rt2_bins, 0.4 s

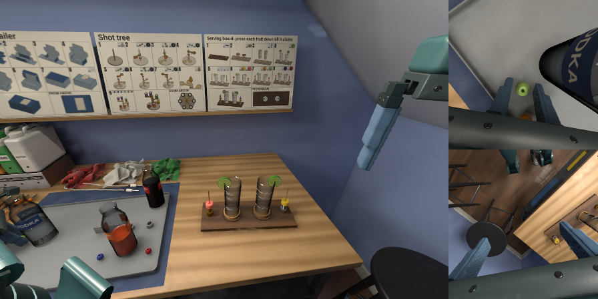R 337 -101 406, 0 0 -100, 0 100 0, 110. L 125 750 23, 25 -5 -97, -20 -98 0, 33. Base. Head 26 29. Camera 111 40 510, 79 38 -48, 43 -90 0

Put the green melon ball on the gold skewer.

0 128 128 128 128 128 128 0 128 128 128 128 128 128 232 128 128 128 128 128
